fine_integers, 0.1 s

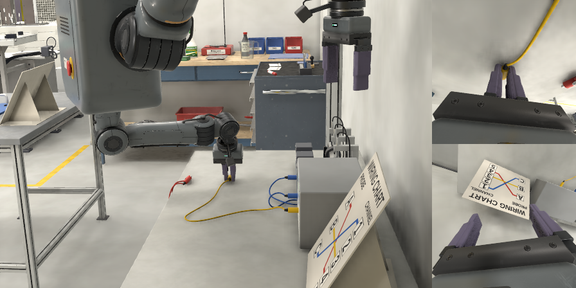R 389 -367 453, 0 0 -100, 0 100 0, 94. L 458 411 18, 17 33 -93, -88 47 0, 13. Base. Camera -266 -1352 643, 35 90 -26, 93 -37 -3
38891,-36675,45314,-2,-31415,0,9400,45791,41101,1757,-14393,24036,2832,1330,0,0,0

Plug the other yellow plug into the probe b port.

38873,-36676,45291,-2,-31415,-1,9400,46111,41012,3308,-13696,24386,2692,0,-8,2,3
